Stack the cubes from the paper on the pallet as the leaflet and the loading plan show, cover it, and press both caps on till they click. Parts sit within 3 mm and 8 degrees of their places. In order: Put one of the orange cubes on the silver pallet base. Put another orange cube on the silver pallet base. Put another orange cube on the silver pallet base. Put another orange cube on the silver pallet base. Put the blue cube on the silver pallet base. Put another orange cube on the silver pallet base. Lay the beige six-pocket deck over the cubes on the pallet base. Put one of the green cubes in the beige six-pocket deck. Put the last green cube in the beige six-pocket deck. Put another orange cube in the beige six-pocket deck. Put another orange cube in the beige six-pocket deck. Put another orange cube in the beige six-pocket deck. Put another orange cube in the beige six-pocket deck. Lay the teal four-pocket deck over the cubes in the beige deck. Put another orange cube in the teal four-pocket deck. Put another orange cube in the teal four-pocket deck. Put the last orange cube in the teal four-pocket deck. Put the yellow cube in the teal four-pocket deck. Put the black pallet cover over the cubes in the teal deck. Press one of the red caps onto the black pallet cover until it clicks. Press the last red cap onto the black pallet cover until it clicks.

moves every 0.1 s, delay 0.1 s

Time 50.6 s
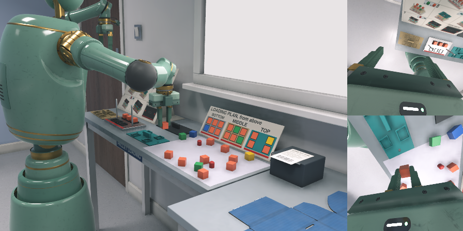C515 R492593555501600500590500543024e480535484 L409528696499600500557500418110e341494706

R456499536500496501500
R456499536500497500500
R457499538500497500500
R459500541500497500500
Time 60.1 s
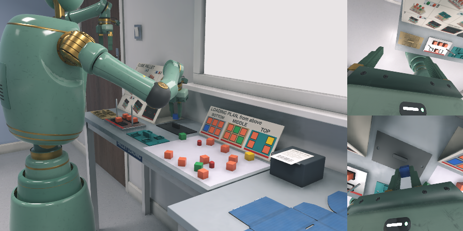C515 R503596606506598520596500471024e488557526 L409528696499600500557500418110e341494706

R457500526501481500500
R455499524501481500500
R455499520500482500500
R454499518500482500500
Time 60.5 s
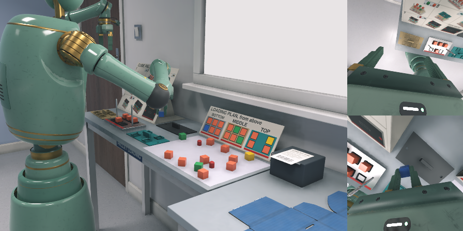C515 R487596616501598521600500495024e487559534 L409528696499600500557500418110e341494706

R453499516500481501500e493508524
R452499516500481501500e491508525
R452500515500481500500e491507527
R452499515500481500500e490505528
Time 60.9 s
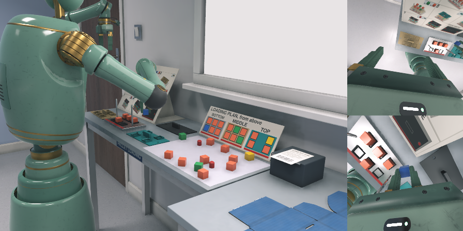C515 R467596623495598520598500522024e485562544 L409528696499600500557500418110e341494706

R453500515500482500500e488505529
R453500515500482500500e486504530
R453500515500485500500e484504530
R454501514501488501500
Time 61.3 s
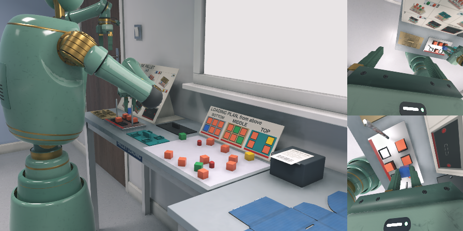C515 R447597629490598518588500547024e480564556 L409528696499600500557500418110e341494706

R462502512501493501500
R472503508500497500500
R486502504
hold
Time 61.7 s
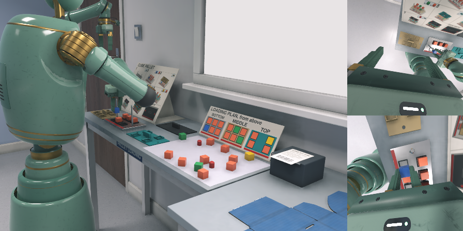C515 R431598635488598517582500557024e473565566 L409528696499600500557500418110e341494706

hold
R500499500
hold
hold
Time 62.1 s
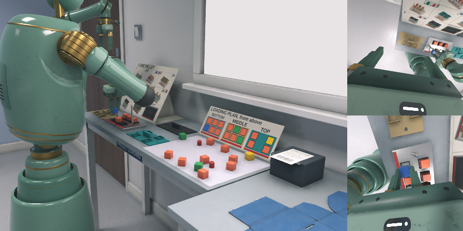C515 R430598635488598517582500557024e473565567 L409528696499600500557500418110e341494706

hold
R499507500
R499514500
R499516500
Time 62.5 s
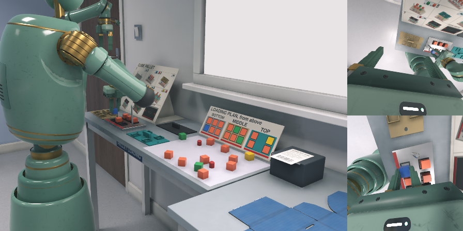C515 R430600635488598517582500557024e472565567 L409528696499600500557500418110e341494706

R500515500
R500512500e493511495
R500510500
R500507500
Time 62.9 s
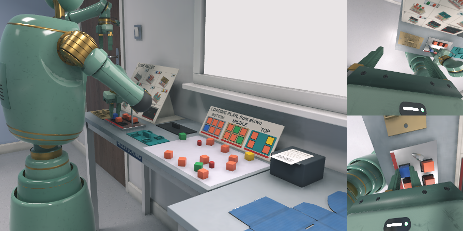C515 R430606635488598517582500557024e469571565 L409528696499600500557500418110e341495706

R500505500
R499505500
hold
hold
R499501500
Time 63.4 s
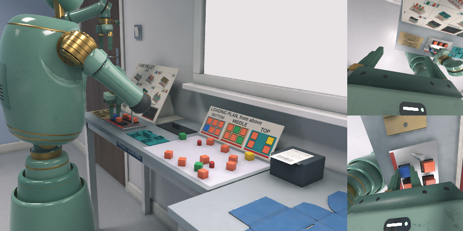C515 R430606635488598517582500557024e469571564 L409528696499600500557500418110e341495706

R499496500
R499492500
R499489500
R500492500
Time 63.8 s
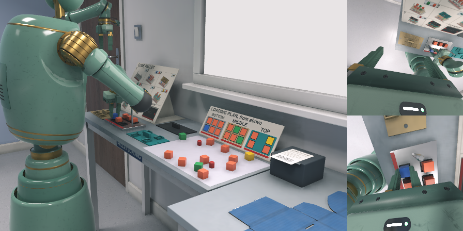C515 R430605635488598517582500557024e469570565 L409528696499600500557500418110e341495706

R500495500
R500497500
hold
hold
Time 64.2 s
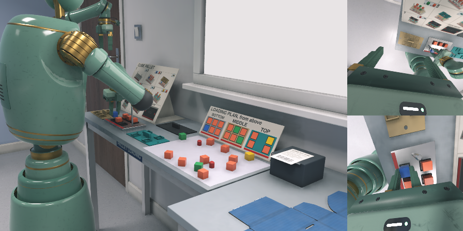C515 R430603635488598517582500557024e470568566 L409528696499600500557500418110e341495706

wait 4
R500505499
R500509498500501500500
R501510498
R501508499
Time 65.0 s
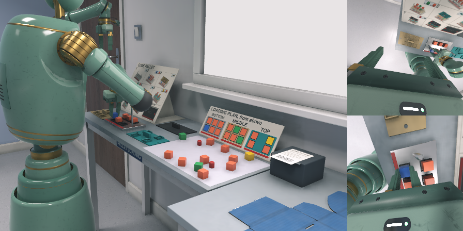C515 R430605635488598517582500557024e470570565 L409528696499600500557500418110e341495706

R500506500
R499504500
R500502500
hold
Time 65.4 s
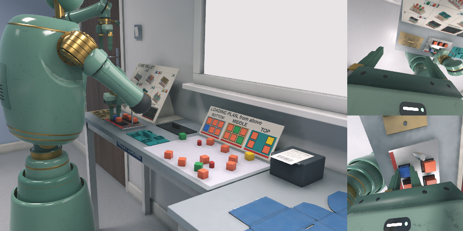C515 R430608635488598517583500556024e469571564 L409528696499600500557500418110e341495706

hold
hold
R500500500500500500515
R500500500500500500507
R499498499
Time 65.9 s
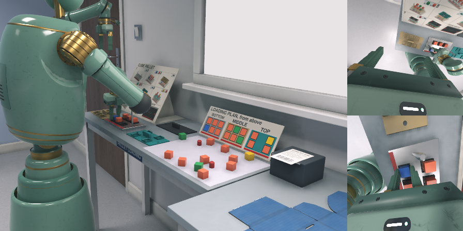C515 R430608635488598517583500556039e469571564 L409528696499600500557500418110e341495706

R500488498
R501479496e508490503
R505477488e512489496
R510482476500500500506e518490485
